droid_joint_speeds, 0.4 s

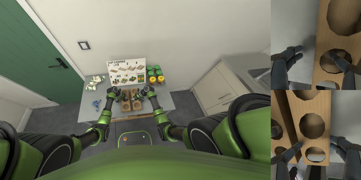R joints -8 3 84 48 -84 92, 469 -63 832, -1 14 -99, 5 -99 -14, 70, tips 0 -44 144, 12 43 144, -12 43 145. L joints -9 8 76 35 -78 96, 504 101 802, 0 9 -100, 4 -100 -9, 69, tips 0 44 145, 12 -43 145, -12 -42 145. Torso joints 727. Base. Head -6 60. Camera 96 -6 1716, 50 -5 -87, -10 -99 0

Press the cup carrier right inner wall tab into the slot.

[0.19, -0.01, -0.03, 0.25, -0.13, -0.17, 0.56, 0.000, 0.000, 0.000, 0.000, 0.000, 0.000, 0.000, 0.000, 0.000, 0.00, 0.00, 0.00, 0.00, 0.00, 0.00, 0.36, 0.000, 0.000, 0.000, 0.000, 0.000, 0.000, 0.000, 0.000, 0.000, 0.000, 0.000, 0.000, 0.000, 0.00, 0.00]
